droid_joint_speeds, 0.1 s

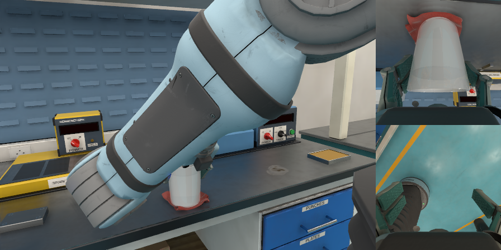R joints 68 21 46 9 -115 -16, 521 -387 161, 0 0 -100, 0 -100 0, 120. L joints -3 50 120 15 -92 -113, 378 476 76, 42 49 -77, -76 65 0, 91. Torso joints 323. Camera -171 233 339, 90 37 -21, 37 -93 -4

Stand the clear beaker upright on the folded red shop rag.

[0.00, 0.00, 0.00, 0.00, 0.00, 0.00, 0.00, -0.01, 0.01, 0.01, 0.01, 0.00, 0.01, 0.05, 0.000]
